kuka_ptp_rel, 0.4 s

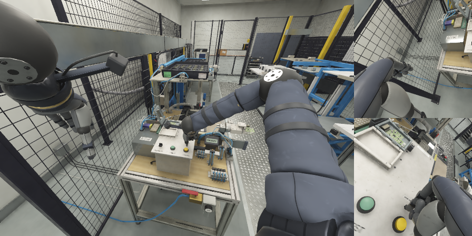R joints -51 133 23 106 63 -54 110, 555 -395 884, 0 0 -100, 72 -69 0, 0, tips 21 44 80, 17 48 125, 6 44 74, -10 40 66, -22 38 60. L joints 115 18 -72 107 83 -107 86, 441 -2 1179, 0 0 -100, -100 0 0, 96, tips 15 12 123, 21 -106 124, 4 -106 125, -13 -107 122, -28 -104 102. Torso joints 641. Camera 126 -49 1377, 72 -47 -51, -54 -84 0

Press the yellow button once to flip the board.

R: PTP_REL {A1 3.12, A2 -0.77, A3 -0.43, A4 2.15, A5 1.24, A6 -1.52, A7 -1.06}
L: PTP_REL {A1 0.02, A2 -0.02, A3 0.01, A4 0.03, A5 0.02, A6 -0.02, A7 0.05}
